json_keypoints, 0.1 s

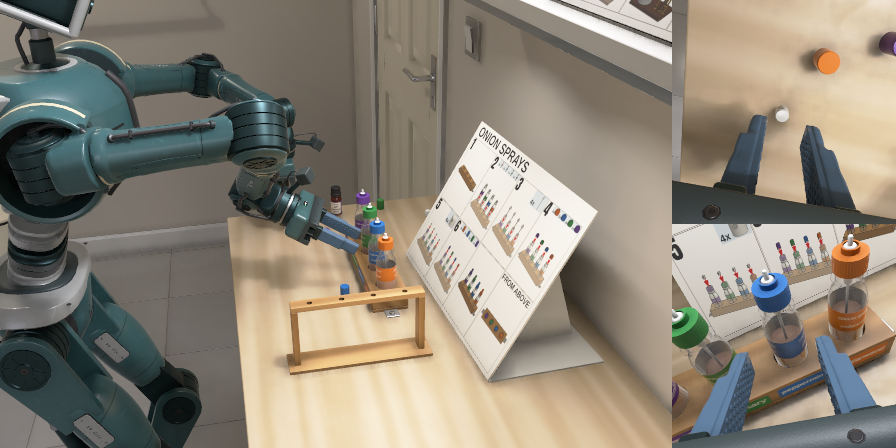R 518 -94 941, 85 -22 -48, -25 -97 0, 49. L 419 167 899, 0 -1 -100, 0 -100 1, 28. Base. Camera 301 -1313 1575, 14 89 -44, 98 -17 -4
{"right": {"points": [416.6, -67.6, 998.7, 526.9, -60.5, 940.6, 509.6, -127.2, 940.5]}, "left": {"points": [418.9, 167.8, 1019.2, 418.9, 143.0, 899.4, 418.9, 190.8, 899.0]}, "base": [0.0, 0.0, 0.000]}

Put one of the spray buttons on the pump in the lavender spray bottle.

{"right": {"points": [416.7, -67.6, 998.7, 526.9, -60.5, 940.7, 509.6, -127.2, 940.5]}, "left": {"points": [419.7, 168.6, 996.9, 419.8, 143.9, 877.1, 419.7, 191.7, 876.8]}, "base": [0.0, 0.2, 0.000]}
